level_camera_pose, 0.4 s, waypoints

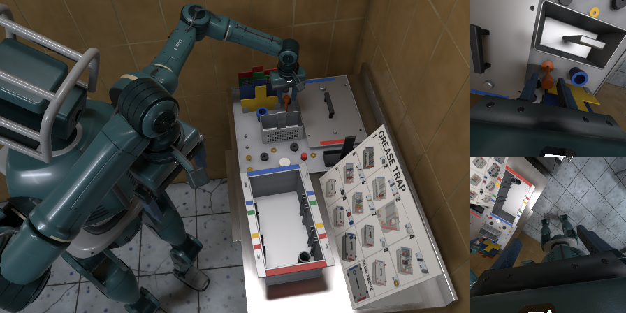R -138 582 335, 0 100 0, -58 0 -82, 110. L 109 1033 942, 0 100 0, -99 0 -14, 37. Base. Camera 1144, -6 83 56, 100 7 0
R466645334500600500442500418110 L527758485500600500401500486037 B500500500

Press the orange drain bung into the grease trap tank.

R465645334 L527758485500600500401500486002
